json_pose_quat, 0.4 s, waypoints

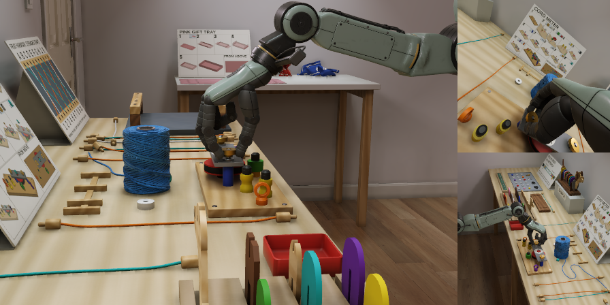R 598 128 86, -1 0 -100, 99 13 -1, 19, tips 20 36 148, 31 74 149, 8 74 149, -13 52 67. Camera 514 1229 318, 7 -97 -21, -100 -8 1
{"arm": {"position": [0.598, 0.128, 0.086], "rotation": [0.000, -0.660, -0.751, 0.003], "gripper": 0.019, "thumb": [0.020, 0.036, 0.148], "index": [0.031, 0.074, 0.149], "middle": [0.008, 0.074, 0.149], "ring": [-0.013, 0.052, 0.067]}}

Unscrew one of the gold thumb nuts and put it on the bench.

{"arm": {"position": [0.598, 0.129, 0.088], "rotation": [0.000, -0.464, -0.886, 0.002], "gripper": 0.004, "thumb": [0.021, 0.059, 0.141], "index": [0.029, 0.063, 0.146], "middle": [0.007, 0.064, 0.145], "ring": [-0.013, 0.051, 0.068]}}
